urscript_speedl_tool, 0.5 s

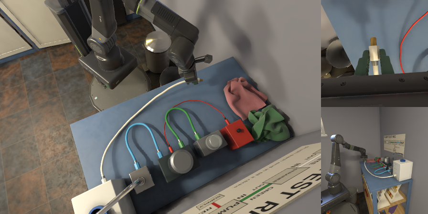R 164 699 412, 41 91 3, 6 0 -100, 20. Base. Camera 785, 0 93 37, 100 0 0

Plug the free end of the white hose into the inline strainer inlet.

speedl(in_tool([0.023, 0.125, 0.011, -0.30, 0.00, 0.68]), a=5)
rq_move(255)
set_base([0.000, 0.000, 0.000])
